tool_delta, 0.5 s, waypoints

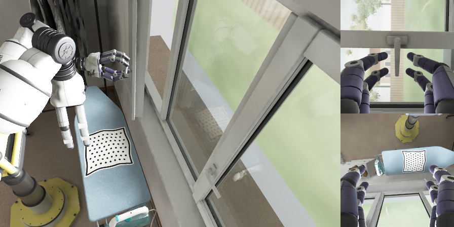R -281 722 549, 0 100 0, -30 0 95, 202, tips 29 -117 235, 29 116 235, -29 116 235, -29 -116 235. L -162 871 1100, 100 1 4, -1 100 0, 60, tips 29 43 235, 29 -43 234, -29 -43 234, -29 43 234. Camera 2259, 10 75 65, 99 -14 0

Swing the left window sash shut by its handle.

R500500500 L500500500500500500481t500490500i500509500m500510500r500491500
